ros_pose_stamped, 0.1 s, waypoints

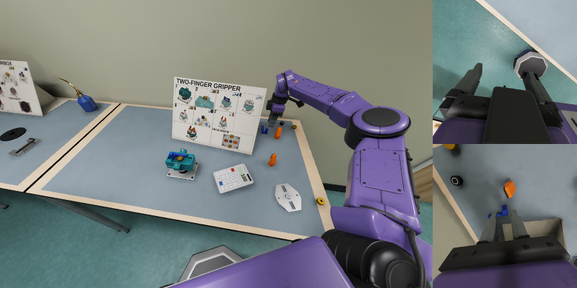R 608 -439 881, 0 0 -100, -89 46 0, 28. L 398 481 1074, 0 0 -100, 0 -100 0, 94. Base. Head -15 48. Camera 126 -20 1354, 65 -17 -74, -26 -97 0
right_pose: {position: {x: 0.6081, y: -0.4390, z: 0.8812}, orientation: {x: -0.521, y: 0.854, z: 0.000, w: 0.000}}
right_gripper: {position: 0.0280}
left_pose: {position: {x: 0.3984, y: 0.4808, z: 1.0743}, orientation: {x: 1.000, y: 0.000, z: 0.000, w: 0.000}}
left_gripper: {position: 0.0940}
base: {forward: 0.0000, left: 0.0000, turn_left: 0.000}
head: {pan: -0.262, tilt: 0.838}

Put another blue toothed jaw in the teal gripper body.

right_pose: {position: {x: 0.6139, y: -0.4352, z: 0.8342}, orientation: {x: -0.523, y: 0.852, z: 0.001, w: 0.001}}
left_pose: {position: {x: 0.3986, y: 0.4806, z: 1.0746}, orientation: {x: 1.000, y: 0.000, z: 0.000, w: 0.000}}
head: {pan: -0.257, tilt: 0.842}
